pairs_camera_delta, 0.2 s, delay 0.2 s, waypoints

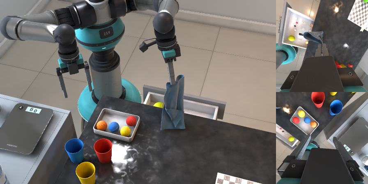R -218 -4 1358, 9 80 59, -95 26 -20, 80. L 125 -42 1358, 18 82 55, 12 53 -84, 3. Camera 1923, -3 -69 -72

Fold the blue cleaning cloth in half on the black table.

R: position x=+0 y=-1 z=-1 | L: position x=-1 y=-35 z=-25 rotation rx=-1.5 ry=+0.4 rz=-0.3 grip=+3
